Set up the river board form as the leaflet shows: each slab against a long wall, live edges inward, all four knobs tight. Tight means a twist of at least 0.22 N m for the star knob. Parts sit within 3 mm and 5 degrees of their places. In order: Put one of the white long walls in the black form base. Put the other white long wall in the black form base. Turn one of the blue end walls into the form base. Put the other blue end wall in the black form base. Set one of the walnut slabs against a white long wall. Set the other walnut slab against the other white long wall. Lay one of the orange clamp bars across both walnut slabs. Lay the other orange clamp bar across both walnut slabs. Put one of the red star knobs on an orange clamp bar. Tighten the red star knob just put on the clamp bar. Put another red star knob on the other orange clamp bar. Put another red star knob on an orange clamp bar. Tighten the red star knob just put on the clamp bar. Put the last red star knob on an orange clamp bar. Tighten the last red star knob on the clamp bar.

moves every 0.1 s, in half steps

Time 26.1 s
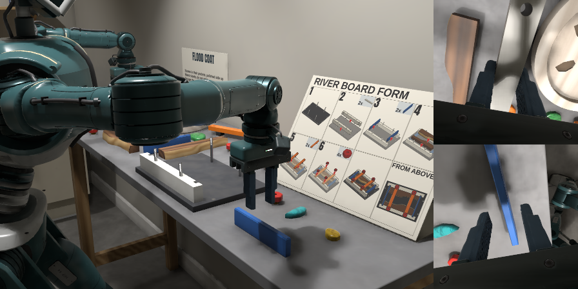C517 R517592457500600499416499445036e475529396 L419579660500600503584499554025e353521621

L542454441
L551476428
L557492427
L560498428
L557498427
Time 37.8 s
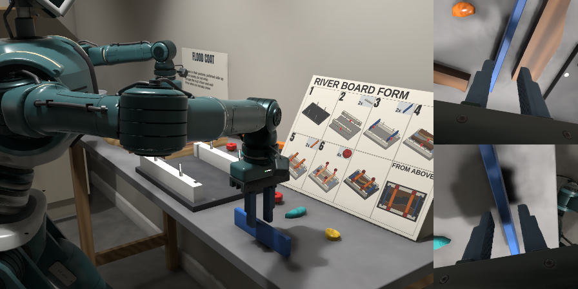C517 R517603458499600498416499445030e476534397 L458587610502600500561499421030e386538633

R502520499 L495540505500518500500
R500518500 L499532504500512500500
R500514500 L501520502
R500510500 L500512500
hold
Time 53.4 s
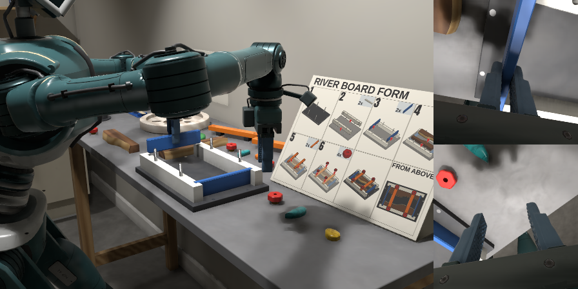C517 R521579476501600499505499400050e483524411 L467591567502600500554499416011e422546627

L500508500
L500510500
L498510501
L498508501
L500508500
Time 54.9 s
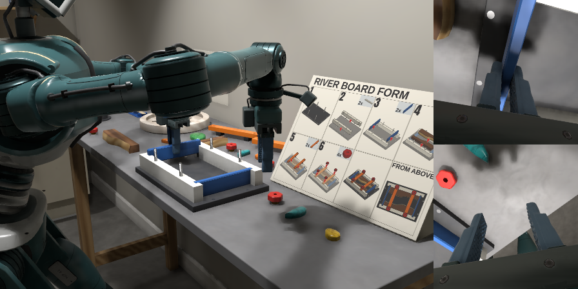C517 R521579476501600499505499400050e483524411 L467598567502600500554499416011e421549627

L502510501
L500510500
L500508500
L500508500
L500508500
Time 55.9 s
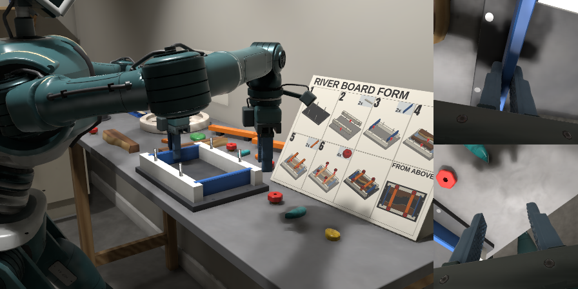C517 R521578476501600499505499400050e483524411 L467602567502600500554499416011e421551627

hold
hold
hold
hold
hold
L500500500500500500519
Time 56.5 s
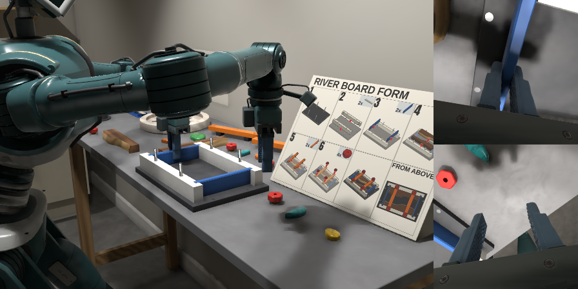C517 R521579476501600499505499400050e483524411 L467602567502600500554499416011e421551627

hold
hold
hold
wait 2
L500494500
L500484500
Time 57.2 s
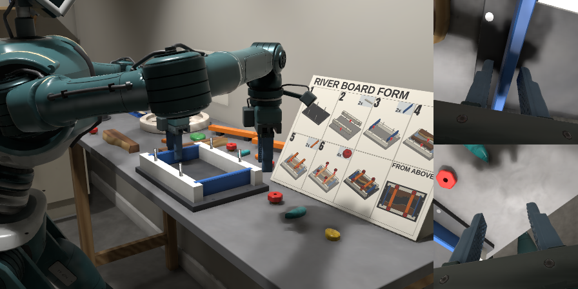C517 R521579476501600499505499400050e483524411 L467602567502600500554499416030e421551627

L500470500
L501460502500500500506
L502452506
L504448514500500500514
L507458533
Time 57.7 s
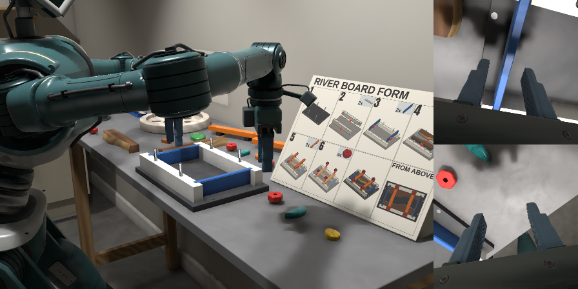C517 R521579476501600499505499400050e483524411 L467590569502600500554499416045e421547628

L509474549500500500512
L509490558
L512498561500502500513
L514498560
L512498559500500500509
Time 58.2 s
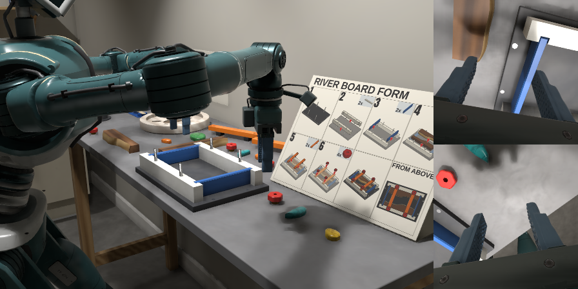C517 R521579476501600499505499400050e483524411 L471586584502600500553499415068e411544631

L510500560
L512502559
L512510559
L510520553
L505536536
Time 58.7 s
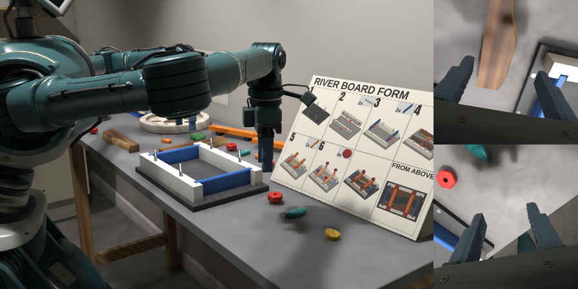C517 R521579476501600499505499400050e483524411 L474589600502600500554499416074e405543632

L503552518
L502558506
L501558502
L500554500
L502546499e502504499
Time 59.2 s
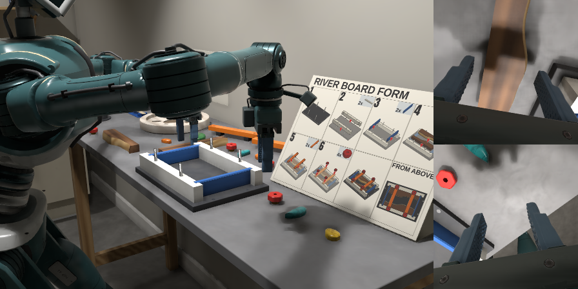C517 R521579476501600499505499400050e483524411 L474602602502600500554499416074e404547632

L502530499
L502518499
hold
hold
L500500500
hold
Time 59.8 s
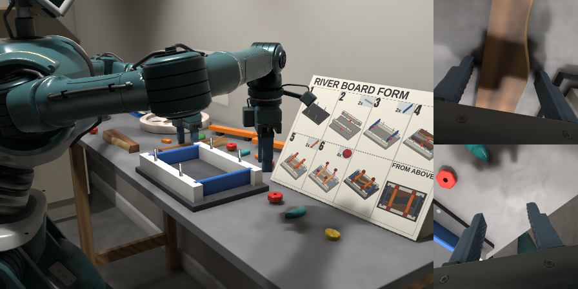C517 R521579476501600499505499400050e483524411 L474609602502600500554499416074e404547632

L500500500500500500460
L500500500500500500460
L500500500500500500460
L500500500500500500460
L500500500500500500460
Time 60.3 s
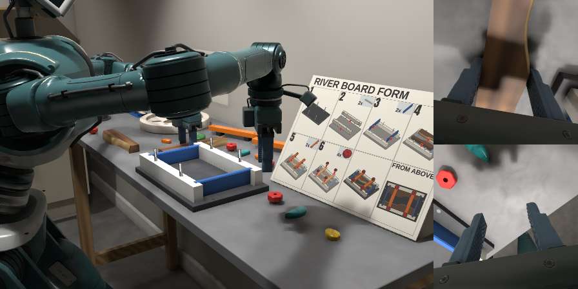C517 R521579476501600499505499400050e483524411 L474609602502600500554499416053e404547632

L500500500500500500490
L500500500500500500490
L500500500500500500490
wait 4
L500496500
L500492500
L500482500
L500474500
L500466500
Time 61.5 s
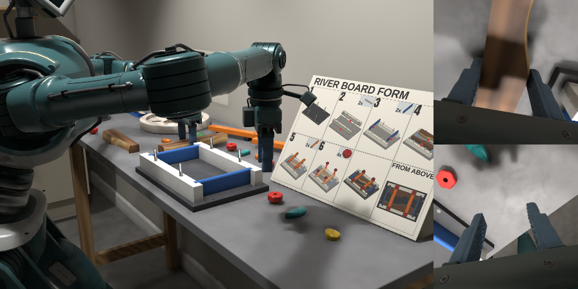C517 R521579476501600499505499400050e483524411 L474604602502600500554499416053e404546632

L499458498
L499452498500496500500
L499450498500492500500
L500446500500484500500
L500446500500478500500
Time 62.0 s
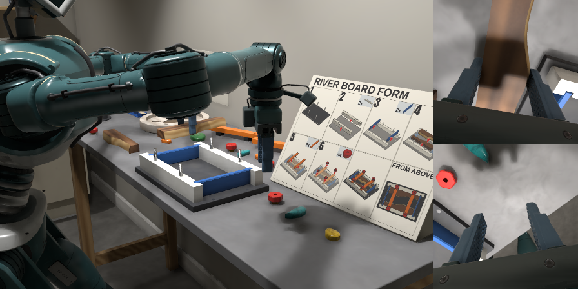C517 R521579476501600499505499400050e483524411 L474591602502600500561499421053e404544633

L500444492500472500500
L501448479500468500500
L503460464500466500500
L506474453500466500500
L506488447501466502500
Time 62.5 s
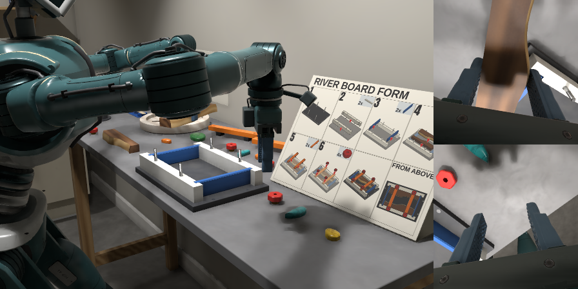C517 R521579476501600499505499400050e483524411 L474580594502600501583499444053e409542632

L508496444500466500500
L507500442500466500500e537498490
L509500442500466500500
L509500442500466500500
L507500442500466500500
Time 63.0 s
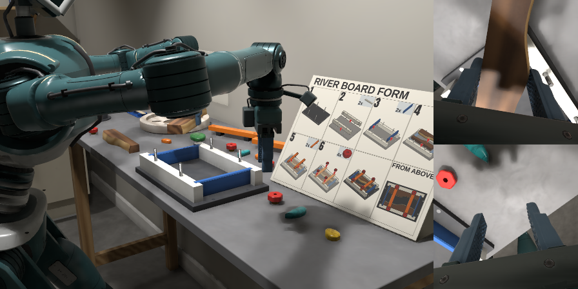C517 R521579476501600499505499400050e483524411 L476580578501600501596499473053e421543628

L507498442500466500500
L509496442500466500500
L507498442498466501500
L505500443498466501500
L505500443500468500500
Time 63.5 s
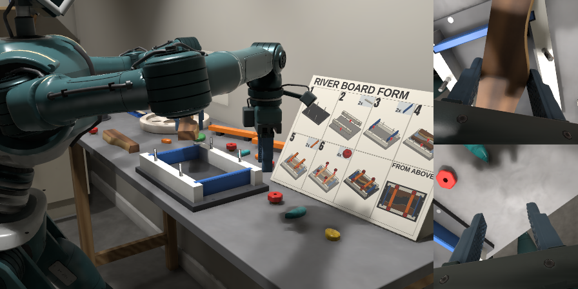C517 R521579476501600499505499400050e483524411 L477580563501600501600499506053e433544621

L507500442500466500500e546496469
L507500440500466500500e544490470
L507498440500466500500e541478468
L507498440500466500500
L507500442500468500500e540488463
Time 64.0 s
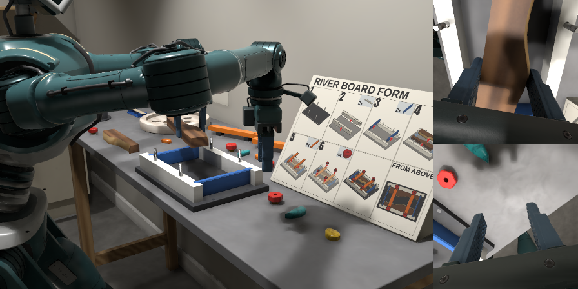C517 R521578476501600499505499400050e484523411 L479580546500600502593499537053e446541612

L508506444500470500500
L508508444499474498500
L506520451499482498500
L504530460498488501500
L503536474
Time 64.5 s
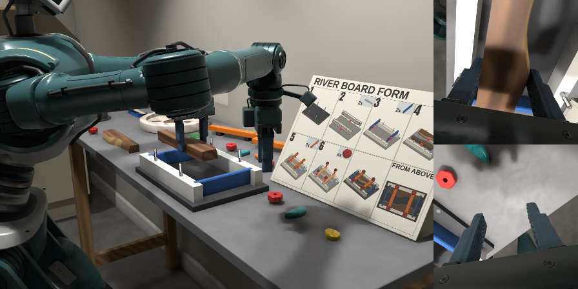C517 R521579476501600499505499400050e484524411 L480586533500600501584499554053e454542602

L501536487
L499532496
L498528499
L500518500
L501510502
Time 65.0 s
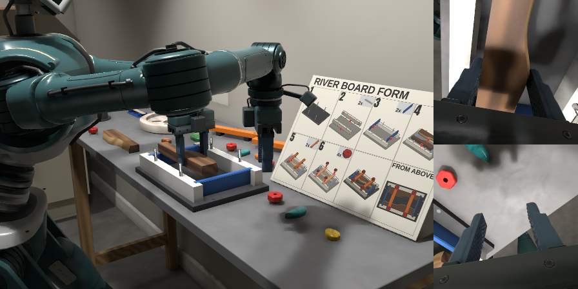C517 R521579476501600499505499400050e484524411 L480593532500600501584499554053e454547601

L501504502
hold
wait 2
L500500500
L500504500
L500506500
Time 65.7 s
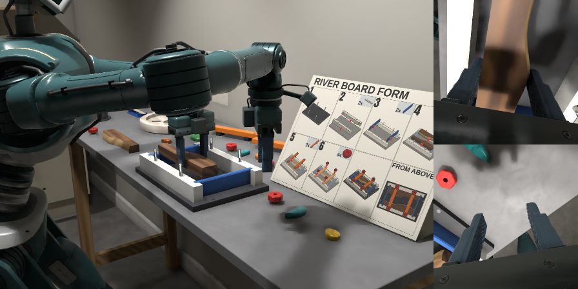C517 R521579476501600499505499400050e484524411 L480594532500600501584499554053e454547601

L500508500
L498508499
L498508499
L500508500
L500508500
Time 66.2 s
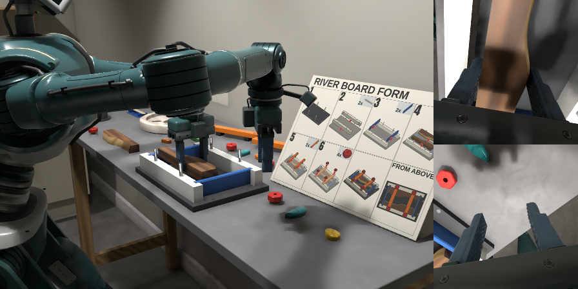C517 R521579476501600499505499400050e484524411 L480597532500600501584499554053e454549601

L500508500502498499500
L500508500
L500508500500500500500
L500510500
L501508502
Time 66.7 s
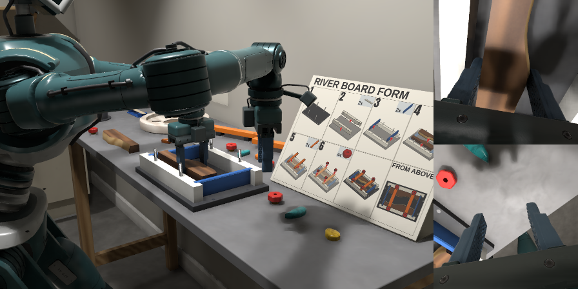C517 R521579476501600499505499400050e484524411 L480599532500600502584499554053e454550601

L501508502
L500508500
L500508500
L500508500
L500508500
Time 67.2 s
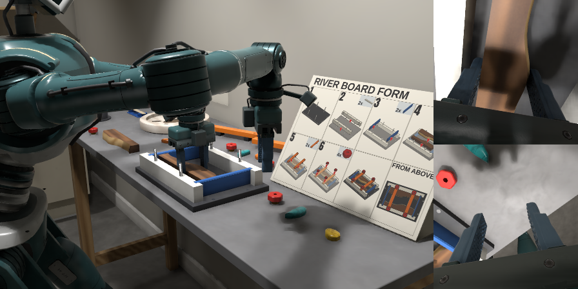C517 R521579476501600499505499400050e484524411 L480602532500600502584499554053e453551601

L500508500
L500508500
L500508500
L500508500
L500508500
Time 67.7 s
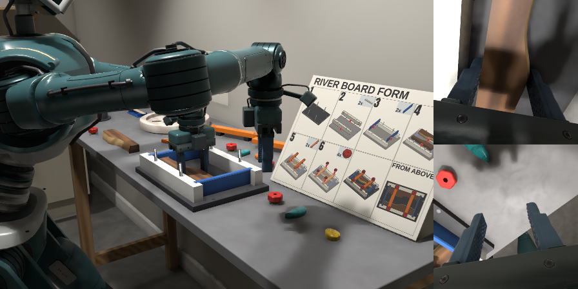C517 R521579476501600499505499400050e484524411 L480604532500600502584499554053e453553601

L500508500
hold
L500500500
hold
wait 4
L498500501500500500514
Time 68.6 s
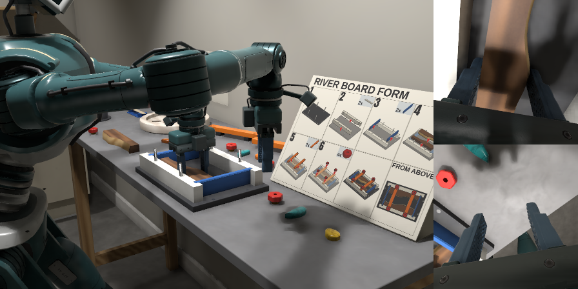C517 R521579476501600499505499400050e484524411 L480605532500600502584499554053e453553601

L498500501500500500505
hold
hold
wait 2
L500488500
L499476498
